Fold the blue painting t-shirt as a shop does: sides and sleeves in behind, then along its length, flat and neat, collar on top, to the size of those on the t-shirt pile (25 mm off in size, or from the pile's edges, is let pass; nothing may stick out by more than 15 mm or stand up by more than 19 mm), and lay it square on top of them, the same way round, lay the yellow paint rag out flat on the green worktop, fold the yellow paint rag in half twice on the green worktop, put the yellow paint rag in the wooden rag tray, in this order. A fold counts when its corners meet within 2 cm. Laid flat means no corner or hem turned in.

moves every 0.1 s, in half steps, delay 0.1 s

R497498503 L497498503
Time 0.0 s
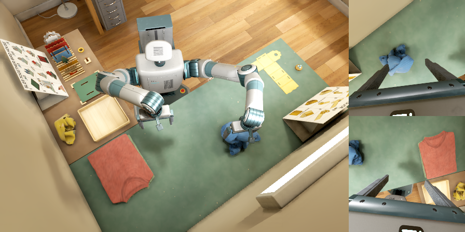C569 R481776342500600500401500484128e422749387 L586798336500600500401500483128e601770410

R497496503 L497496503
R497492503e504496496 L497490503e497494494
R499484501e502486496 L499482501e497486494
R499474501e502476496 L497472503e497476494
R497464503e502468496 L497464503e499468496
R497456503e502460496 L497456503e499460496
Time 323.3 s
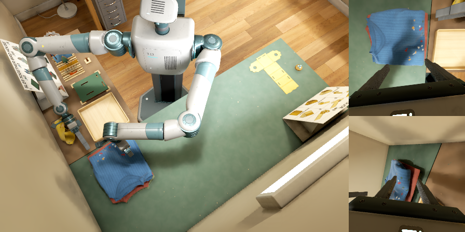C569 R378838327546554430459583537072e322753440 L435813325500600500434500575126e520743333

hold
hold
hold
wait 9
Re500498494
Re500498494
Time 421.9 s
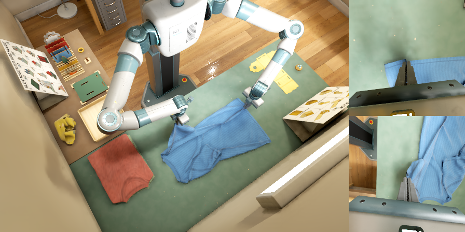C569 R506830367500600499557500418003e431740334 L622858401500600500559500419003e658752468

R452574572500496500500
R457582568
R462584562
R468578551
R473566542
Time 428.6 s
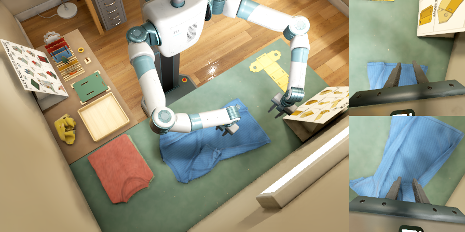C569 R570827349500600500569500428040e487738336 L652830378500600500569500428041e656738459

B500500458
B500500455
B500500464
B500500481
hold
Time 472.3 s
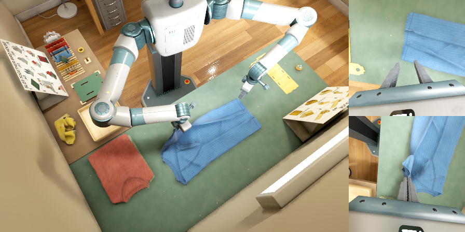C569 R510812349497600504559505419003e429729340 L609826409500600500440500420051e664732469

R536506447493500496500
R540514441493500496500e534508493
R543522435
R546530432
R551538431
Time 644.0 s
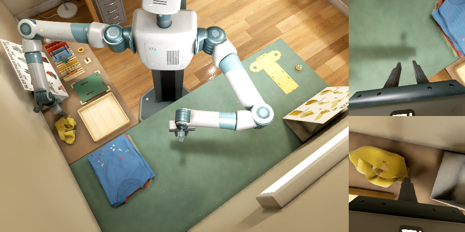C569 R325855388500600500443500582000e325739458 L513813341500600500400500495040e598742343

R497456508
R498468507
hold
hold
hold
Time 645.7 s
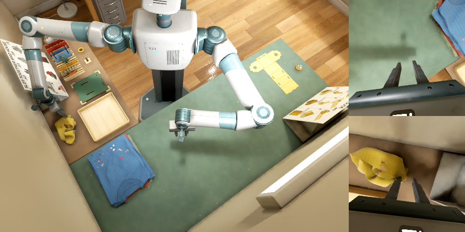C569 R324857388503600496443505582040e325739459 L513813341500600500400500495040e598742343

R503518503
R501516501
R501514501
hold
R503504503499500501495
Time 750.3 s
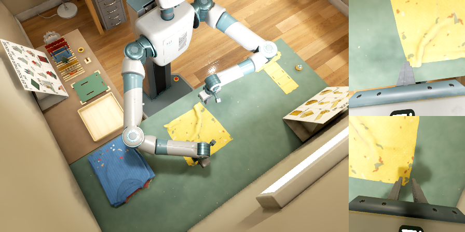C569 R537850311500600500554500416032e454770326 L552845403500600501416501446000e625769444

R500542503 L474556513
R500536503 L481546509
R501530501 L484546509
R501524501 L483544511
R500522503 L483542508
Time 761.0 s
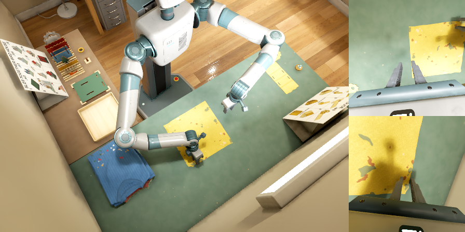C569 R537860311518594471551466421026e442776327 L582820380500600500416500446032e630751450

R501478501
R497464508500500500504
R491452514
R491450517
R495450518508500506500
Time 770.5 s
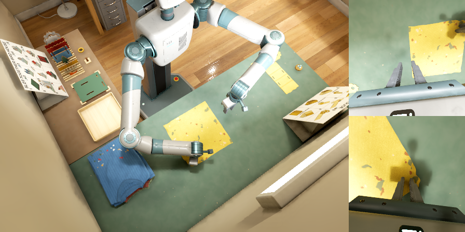C569 R531863316500600500487500401018e448777327 L582820380500600500416500446032e630751450

hold
R498500504500500500497
hold
R498500504500500500497
hold
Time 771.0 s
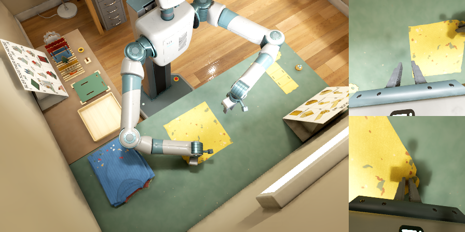C569 R531863316500600500488500401007e448777327 L582820380500600500416500446032e630751451

R501500504500500500497
hold
R500500506
hold
hold
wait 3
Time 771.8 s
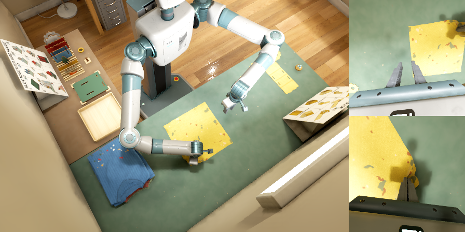C569 R531863317500600500488500401002e448777327 L582820380500600500416500446032e630751450

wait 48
R500500503499502501506
R499500501499502501508
R499500501500504500500
R499500499500504500505
R499500499500504500500
R499500499500504500505
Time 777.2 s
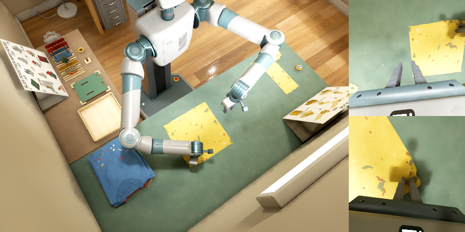C569 R531863316500600500485500401015e448777327 L582820380500600500416500446032e630751451

R499500499500504500500
R499500499500504500505
R499500499500504500500
R499500499500504500505
R499498499500504500500
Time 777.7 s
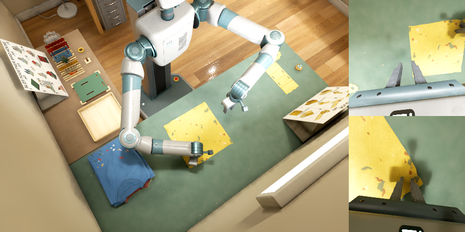C569 R531863316500600500483500402029e448777327 L582820380500600500416500446032e630751450

R499498499499504501505
R499498499499504501500
R499496499500504500500
R500486500500504500500
R500476503e504484499
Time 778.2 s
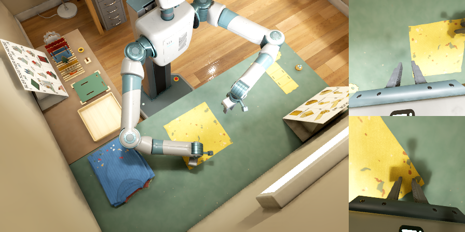C569 R531863315500600500480500402034e448777327 L582820380500600500416500446032e630751450

R500466503
R500460503500498500503
R503454500500484500500
R507444496500468500494
R510440493500456500500
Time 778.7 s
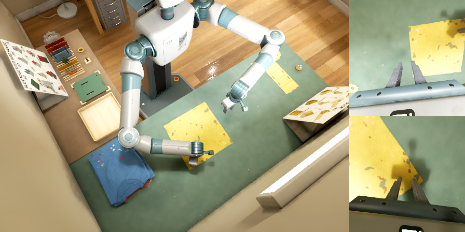C569 R531855315500600500484500401035e448772326 L582820380500600500416500446032e630751450

R510440496500452500500
R511440498500452500500
R511442498499452501500
R509454497499454501500
R503470497500458500503
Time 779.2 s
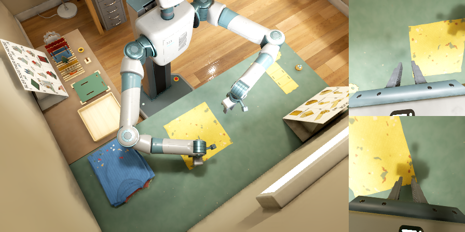C569 R533843313500600500519500402031e449767325 L582820380500600500416500446032e630751450

R499480496500460500500
R497484494500462500496
R499484496500462500500e507488499
R500484497500464500500
R500488500500474500500
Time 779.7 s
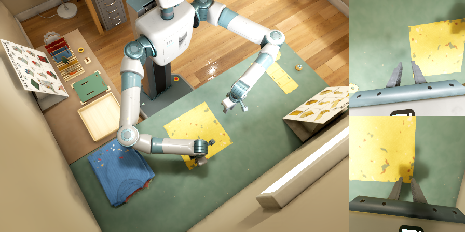C569 R533839312500600500547500412030e449764325 L582820380500600500416500446032e630751450

hold
hold
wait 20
R501498501
R507498502 L504498504 B499500498
R515498505499498501500 L510498507500498500500 B498500495
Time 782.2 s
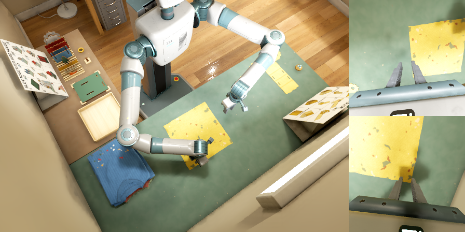C569 R533838311500600500554500416030e449764325 L582820380500600500416500446032e630751450

R525496507499496501500 L518498511500496500500 B497500492
R537496507500494500500 L525498515500494500500 B496500489
R549496506500494500500 L533498518500492500500 B495500486
R558498506500492500500 L537498523500492500500 B495499483
R565498508499492499500 L544498524500492500500 B494499481
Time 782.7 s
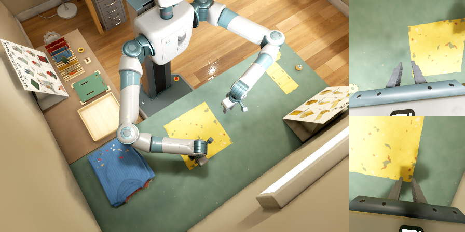C569 R532838312499600500554500416030e449764328 L581820380500600500416500446032e630751450

R570498508499490499500 L547498524500490500500 B493500479
R575498510499490499500 L550498527500490500500 B492500478
R579496511500488500500 L551498529500488500500 B492499478
R580496510500488500500e587498509 L554498529500488500500 B492499478
R579498508500490500500 L551498526500488500500e525500542 B493500478
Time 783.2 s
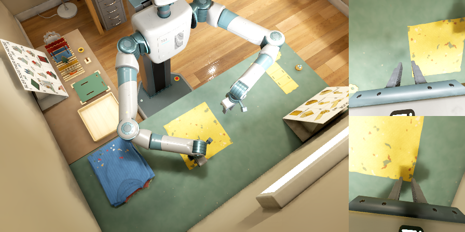C569 R532838311500600500554500416030e450765335 L581820380500600500416500446032e630751450

R576498508497490500500 L550498524500490500500 B493500479
R573498508499490499500 L547498524500490500500 B493500480
R565498508499490499500 L543498523500492500500 B494500482
R555498506499492499500 L536498521500492500500 B495500485
R546498506 L531498515500494500500 B496499488
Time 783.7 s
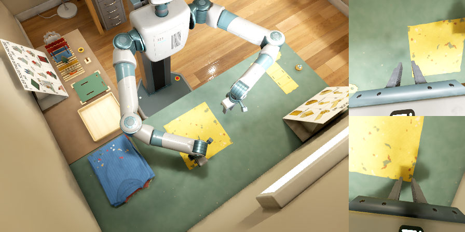C569 R532838311500600500554500416030e452765341 L581820380500600500416500446032e630751450

R534498504500496500500 L524500511 B497499491
R523498504 L515498508 B498500494
L508498506499498499500
hold
hold
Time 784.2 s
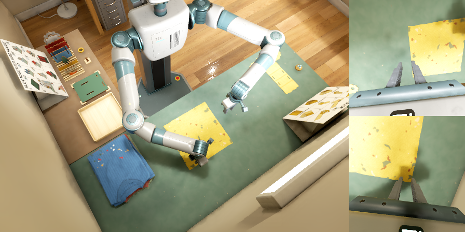C569 R533838311500600500554500416030e454765344 L582820380500600500416500446032e631751451

hold
hold
L500498500500498500500
L500500497500496500500
R499500501 L500504494500492500500
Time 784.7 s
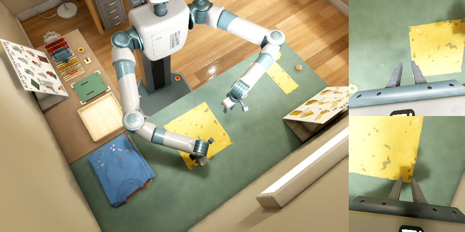C569 R533838311500600500554500416030e454765344 L582820380500600499416500445032e631751451

R497502500 L502506490500488500500
R497504500 L502508485500482500500
R496504498 L505510479500476500500
R496506498 L505514473500470500500
R496508496 L507516469500464500503
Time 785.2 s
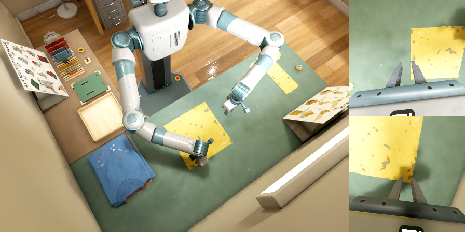C569 R533839311500600500554500416030e454766344 L583822377500600500424500436032e629753448

R496508496 L508520465499460499500
R496508496 L508522462499458499496
R496508496 L510522461499456499500
R496510496 L509522459500454500500
R495510494 L509522459500454500500
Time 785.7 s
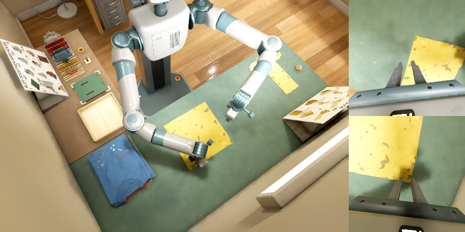C569 R533841310500600500554500416030e454767344 L585827369500600500447500415032e625756443

R495508494 L510522461500454500500
R496508496 L510522461497454500500
R496508496 L510522461497454500503
R497510497 L507522461499454499500
R496510496 L507522461499454499500
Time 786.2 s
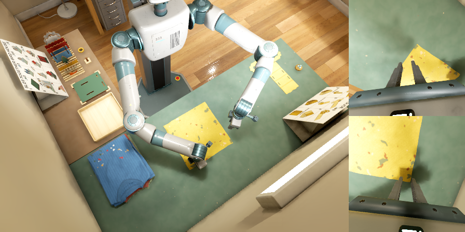C569 R532844308500600500554500416030e454768344 L587832359500600500479500402035e621759437

R496510496 L507524461499454499496
R495510494 L508526462499456499500
R496510496 L507528463500458500500
R496510496 L507528466500460500500
R496510496 L505530473497462500500
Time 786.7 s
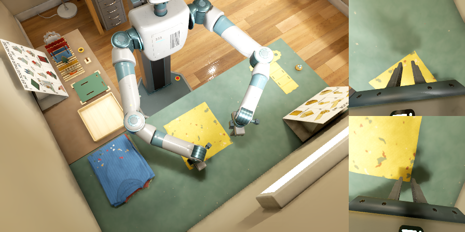C569 R531846307500600500554500416030e455770344 L589838351500600501512501401031e615763431

R497510494 L506530478497464500500
R497508497 L505530482499466499500
R497506497 L505528482499468499500
R496506498 L503526483499470499500
R496506498 L503524486499474499500
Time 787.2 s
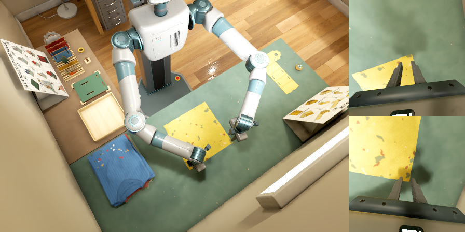C569 R531849305500600500554500416030e455771344 L591845346500600500538500407031e611767428

R496506498 L502522490500478500500
L503518492500480500500
R497502500 L503514494500484500500
L502510496499488499500
R499500501 L501508499499492499500
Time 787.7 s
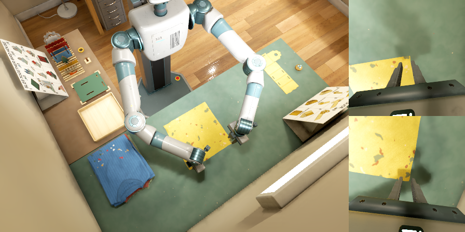C569 R530850304500600500554500416030e455772345 L591850343500600501552501414031e609769426

R500500500 L500504500
L500500500499496501500
L499498501
hold
L500498503500500500500
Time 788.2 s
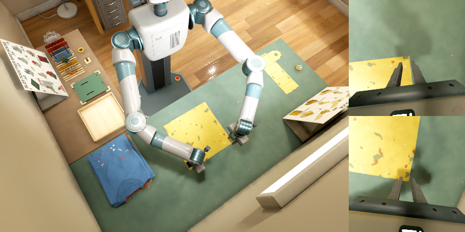C569 R530851304500600500554500416030e455772345 L592851342500600500555500416031e609770426

hold
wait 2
R497498503 L497498503
R497496503 L497496503
hold
R497496503
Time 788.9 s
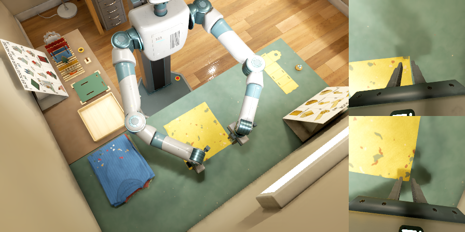C569 R530850304500600500554500416030e455772345 L591850342500600500555500416031e608770426

L499498501
hold
hold
hold
R498518504 L498516504
R498536504 L498534504
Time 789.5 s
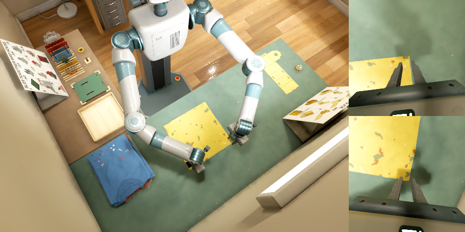C569 R530851304500600500554500416030e455772345 L591851342500600500555500416031e608770425

R498544504 L500542503
R500534503 L500536500
R500526503 L501528501
R498522504 L500524503
R500520503 L498518504
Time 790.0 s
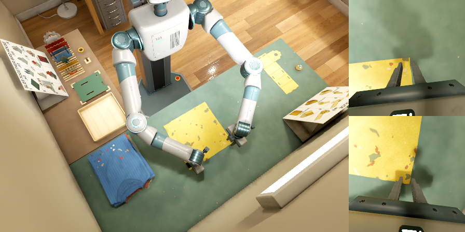C569 R530859305500600500554500416030e456777346 L591859342500600500555500416031e607775425

R499518501 L497516503
R500516500 L499514501
R499514501 L499514501
R499510501
R499504501500498500496 L498504504500500500495
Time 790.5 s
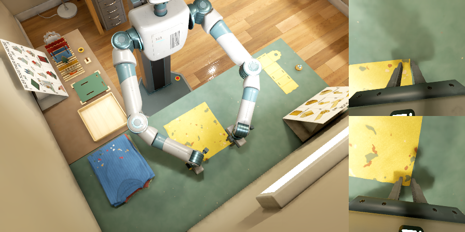C569 R530863304500600500554500416030e457779346 L591863342500600500555500416031e606777425

R498500504e507498502
R497500506500500500495 L496500504500500500491e493500496
hold
R497502506500500500495 L497500506500500500495
R496502507 L497500506
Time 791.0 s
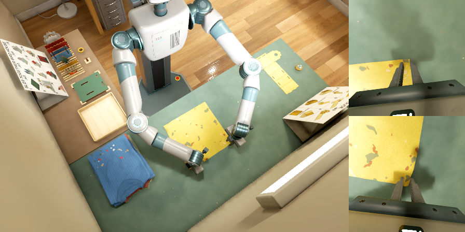C569 R530863305500600500554500416018e457778346 L591863343500600500555500416017e606776425

R496500507500500500495 L497500508500500500496
R496500507
R497500506500500500497 L497500506500500500496
R497502506 L497500506
R496502507500500500497 L497500506500500500497
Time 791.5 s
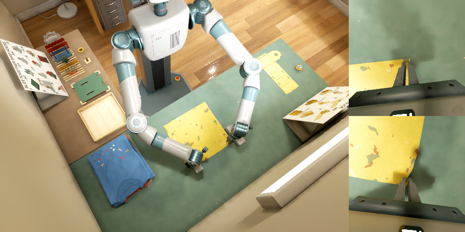C569 R529863305500600500554500416010e456778346 L590863343500600500555500416008e607776425

L497500508
R496500507500500500495
R496500507 L498500507
L497500506
L497500506
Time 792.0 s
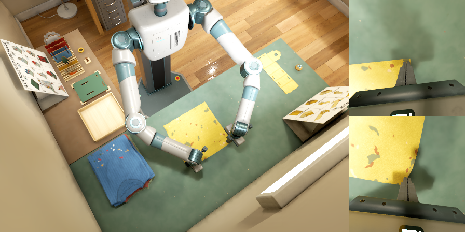C569 R529863306500600500555500416002e454778345 L590863344500600500555500416001e607776426

hold
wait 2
L500492503
L500484503500500500510
L501482499
L503486494500500500519
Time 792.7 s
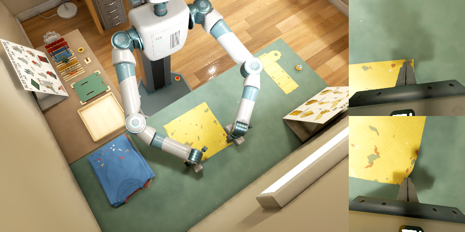C569 R529863306500600500555500416002e454778345 L590861344500600500554500416011e608775426

L504490493
L504494493500500500511
L503494492
L503496492
L500502494
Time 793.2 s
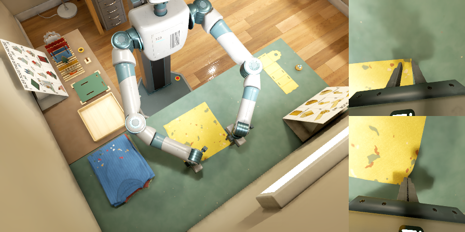C569 R529863306500600500555500416002e454778345 L590860342500600500555500416032e606775424

L500508497
L500516500
L500516503
L500512503
L500506503499500499496
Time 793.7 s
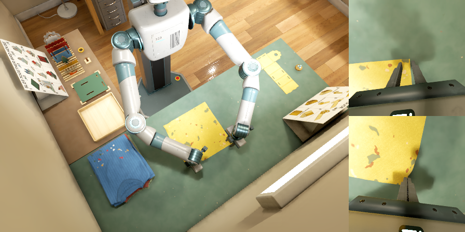C569 R529863306500600500555500416002e454778345 L591863342500600500555500416032e605776424

L498504504
L497502506500500500496
hold
L498502507500500500496
L497504508
